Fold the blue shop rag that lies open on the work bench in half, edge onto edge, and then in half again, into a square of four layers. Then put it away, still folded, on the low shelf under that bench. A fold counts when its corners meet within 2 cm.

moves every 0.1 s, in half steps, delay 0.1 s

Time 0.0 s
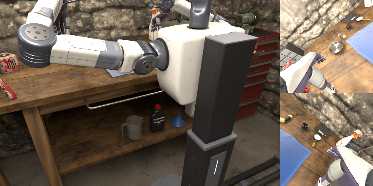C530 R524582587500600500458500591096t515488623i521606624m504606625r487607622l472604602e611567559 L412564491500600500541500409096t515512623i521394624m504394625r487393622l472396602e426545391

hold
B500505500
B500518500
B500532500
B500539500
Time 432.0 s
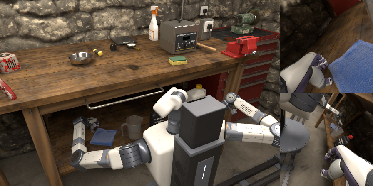C530 R612717514501600501400501508031t515524625i521570626m504569625r487570621l472572609e667675441 L408760557507598519467520408039t515480625i521426626m504426625r487425622l472423609e414724448

hold
L498498501
hold
L500500500
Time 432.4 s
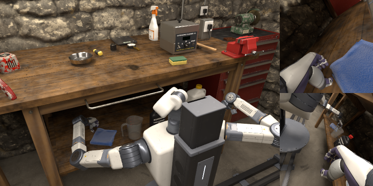C530 R612717514501600501400501508031t515524625i521570626m504569625r487570621l472572609e667675441 L407759557507598519467520408039t515480624i521426626m504426626r487425622l472423609e414724449

L500498500t500499500i500501500m500501500r500504500l500504500
L500482500t500494499i500503499m500502499
L501464496502498499500t500496500i500504500m500504500
L505454478504496501500t500496500i500502500m500501500
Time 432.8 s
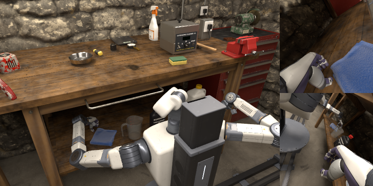C530 R612717514501600501400501509031t515524625i521570626m504569625r487570621l472572609e667675441 L407756557507598519468520408035t515477624i521428625m504427625r487428622l472427609e413723449

L507456457507492502500t500500501i500501500m500502500e473488437
L508468438509488504500t500497500i500502500
L511482427511484503500t500501500i500501500
L513494424511484503500
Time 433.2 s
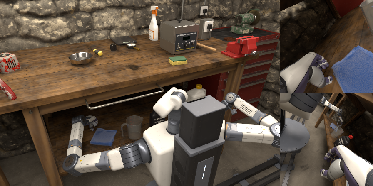C530 R612717514501600501400501508031t515524625i521570626m504569625r487570621l472572609e667675441 L408749548503597525474524407030t515475624i521430625m504429625r487429622l472427609e409721437

L512498422511486503500
L508502423509488502500
L505508426507490502500
L501512435504494501500
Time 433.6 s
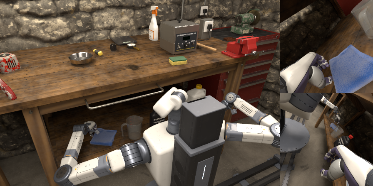C530 R612717514501600501400501509031t515524625i521570626m504569625r487570621l472572609e667675441 L410748532498595532483531407031t515477624i521431625m504430625r487429622l472427609e406718415

L498514447
L495512460500500500500
L495514472500500500500
L496522485
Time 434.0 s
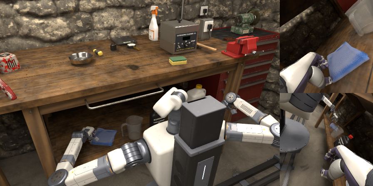C530 R612717514501600501400501509031t515524625i521570626m504569625r487570621l472572609e667675441 L410751522497594533484533407031t515477624i521431625m504430625r487429622l472427609e405710402

L498532494
L500534500
L501530502
L501522504
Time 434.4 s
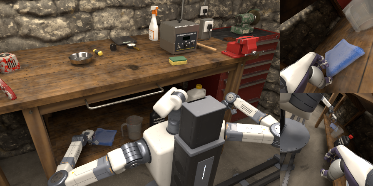C530 R612717514501600501400501509031t515524625i521570626m504569625r487570621l472572609e667675441 L410757520497594533484533407031t515477624i521431625m504430625r487429622l472427609e405711401

L502514506
hold
hold
hold
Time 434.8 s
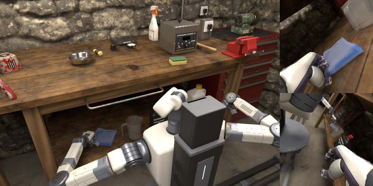C530 R612717514501600501400501509031t515524625i521570626m504569625r487570621l472572609e667675441 L410759521497594533484533407031t515477624i521431625m504430625r487429622l472427609e406713401

L498498499502500499500t500498500i500501500r500506500l500506500
L497498495506500500500t501493499i500503500m500501500
L496498493508500500500t500495500i500504500m500504500
L497500490510500499500t500496500i500505500m500504500r500504500l501504500
L500500492512500497500t499497500i500505500m500504500
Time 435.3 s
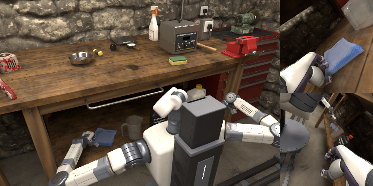C530 R612717514501600501400501508031t515524625i521570626m504569625r487570621l472572609e667675441 L409759520497593537484536408025t516472624i521433625m504431625r487434622l472433609e406712400

L500502492512500497500m500505500
L499500496t500498500i500501500m500501500r500503500l500503500
Lt501493498i500503499m500501499r500504500l500503500
Lt500499500i500501500m500501500r500505500l500504500
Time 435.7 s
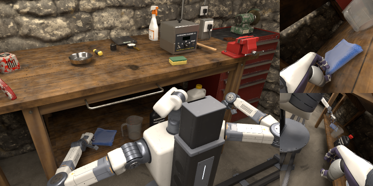C530 R612717514501600501400501508031t515524625i521570626m504569625r487570621l472572609e667675441 L409759519498590543485542411017t515469624i521438625m504436625r487438622l473436609e406710397

Lt500497499i500503499m500502500
Lt500494499i500504499m500503500
Lt501492498i500505499l500501500
L501496498506500498500t501498499i500501500m500500499r500497500l500498500
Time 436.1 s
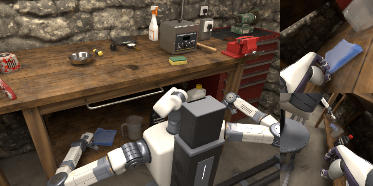C530 R612717514501600501400501509031t515524625i521570626m504569625r487570621l472572609e667675441 L409759519498590543485542411011t515465623i521441624m504438625r487442622l473440609e406710397

L501494498510500497500t500508501i500494501m500496500r500492500l500493500
L502494501504500499500t499517502i500486501m500490501r500487500l499487500
L502498508494500502500t499515502m500491501r500488500l500489500
L502500514484500502500l500492500
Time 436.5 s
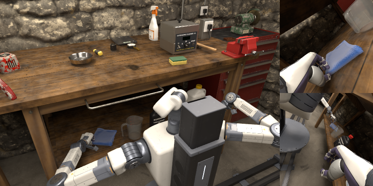C530 R612717514501600501400501508031t515524625i521570626m504569625r487570621l472572609e667675441 L410758519499589546485546412018t515469623i521436625m504434625r487435622l472433610e406709396

L502504514476500504500e496514532
L501506512470500506500i500499500
L501506510469500506500
L502506508474500505500
